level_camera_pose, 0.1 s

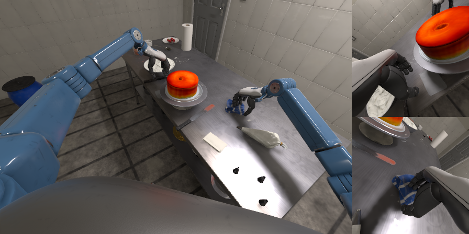R 417 631 632, 1 100 0, -41 0 91, 73, tips 21 22 177, 30 117 178, 6 117 178, -18 110 172, -39 113 155. L -113 522 863, 0 100 0, -91 0 -40, 60, tips 21 -26 176, 30 -107 178, 6 -107 178, -18 -108 173, -40 -111 155. Camera 654, 0 75 66, 100 0 0
R604658408501600500459500591073t500500500i500500500m500500500r500500500l500500500 L472631466500600500409500460060t500500500i500500500m500500500r500500500l500500500

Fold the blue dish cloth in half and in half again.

R604659407501600499459502591070i500496501m499496501 L472631466500600500409500460061r500499500
